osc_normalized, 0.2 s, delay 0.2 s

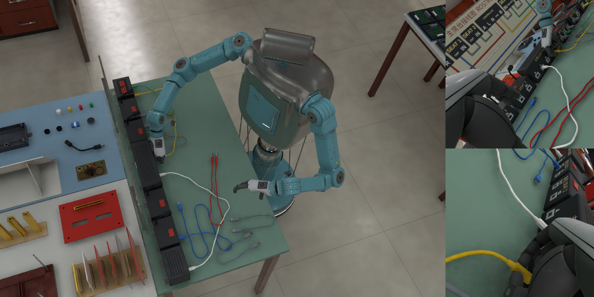R 572 -214 20, 6 -13 -99, 48 87 -9, 1, tips 18 35 106, 19 58 107, 6 45 62. L 422 254 183, 19 -23 -96, -61 73 -29, 96, tips 15 12 123, 21 -106 124, 4 -106 125. Base. Camera 1080 770 1795, -37 -40 -84, -77 63 4

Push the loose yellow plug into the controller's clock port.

[0.004, 0.001, 0.000, 0.058, 0.088, 0.109, 1.00, 0.000, 0.000, 0.000, 0.000, 0.000, 0.000, 0.000, 0.000, 0.000, 0.000, 0.000, 0.000, 0.000, 0.000, 0.000, -1.00, 0.000, 0.000, 0.000, 0.000, 0.000, 0.000, 0.000, 0.000, 0.000, 0.000, 0.000, 0.000]
